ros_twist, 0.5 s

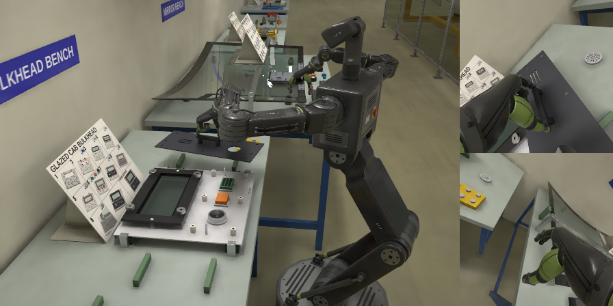R 379 -397 198, 0 0 -100, 98 18 0, 81, tips 15 -1 125, 24 94 126, 7 95 125, -10 40 66, -21 39 59. L 503 232 161, 0 0 -100, -99 -17 0, 62, tips 15 5 124, 16 -99 126, 6 -45 63, -10 -42 57, -22 -42 51. Base. Camera -417 1529 846, 48 -76 -43, -85 -53 -1

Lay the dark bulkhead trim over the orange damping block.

right_twist: {linear: {x: -0.001, y: 0.001, z: 0.000}, angular: {x: 0.00, y: 0.00, z: 0.00}}
right_gripper: {position: 0.081}
right_thumb: {thumb_x: 0.000, thumb_y: 0.000, thumb_z: 0.000}
right_index: {index_x: 0.000, index_y: 0.000, index_z: 0.000}
right_middle: {middle_x: 0.000, middle_y: 0.000, middle_z: 0.000}
right_ring: {ring_x: 0.000, ring_y: 0.000, ring_z: 0.000}
right_little: {little_x: 0.000, little_y: 0.000, little_z: 0.000}
left_twist: {linear: {x: -0.109, y: 0.123, z: 0.002}, angular: {x: -0.01, y: 0.00, z: -0.73}}
left_gripper: {position: 0.047}
left_thumb: {thumb_x: 0.000, thumb_y: 0.000, thumb_z: 0.000}
left_index: {index_x: 0.000, index_y: 0.000, index_z: 0.000}
left_middle: {middle_x: 0.000, middle_y: 0.000, middle_z: 0.000}
left_ring: {ring_x: -0.002, ring_y: -0.001, ring_z: -0.002}
left_little: {little_x: 0.000, little_y: 0.000, little_z: 0.000}
cmd_vel: {linear: {x: 0.000, y: 0.000}, angular: {z: 0.000}}
